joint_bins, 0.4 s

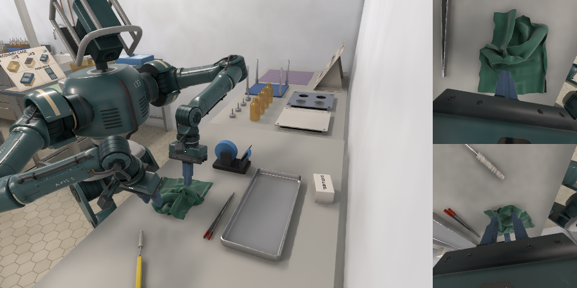R joints 75 52 -68 110 102 -87 -48, 412 -153 959, -10 39 -92, -97 -26 0, 30. L joints 104 23 -106 111 -84 64 12, 391 -2 923, 6 -21 -98, -96 -26 0, 0. Torso joints 356. Base. Camera 933 -485 1440, -57 67 -48, 77 63 -5

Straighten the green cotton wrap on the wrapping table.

127 125 130 119 132 128 122 69 128 128 128 128 128 128 128 3 128 128 128 128
